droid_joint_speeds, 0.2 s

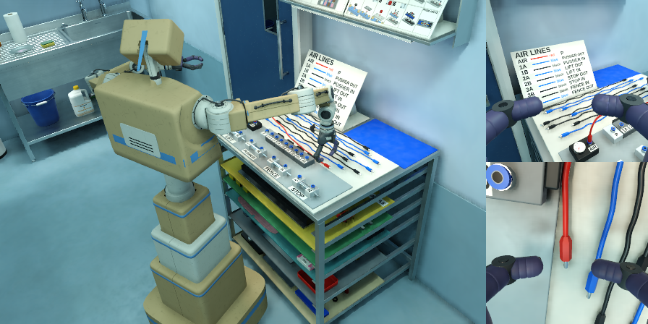R joints 91 42 -116 58 -67 14 125, 452 -456 55, 0 0 -100, 96 -27 0, 40, tips 0 -28 130, 0 28 131. L joints 43 69 -38 121 -19 3 170, 481 200 377, 64 -77 -9, -77 -64 0, 41, tips 0 29 130, 0 -28 131. Torso joints 585. Base. Camera -917 -1150 1157, 62 53 -58, 59 -80 -10

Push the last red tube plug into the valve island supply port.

[-0.23, -0.10, -0.04, -0.19, 0.22, 0.00, -0.22, 0.76, 0.000, 0.012, 0.000, 0.000, -0.013, 0.000, 0.00, 0.00, 0.00, 0.00, 0.00, 0.00, 0.00, 0.68, 0.000, 0.000, 0.000, 0.000, 0.000, 0.000, 0.000, 0.000, 0.000, 0.00]
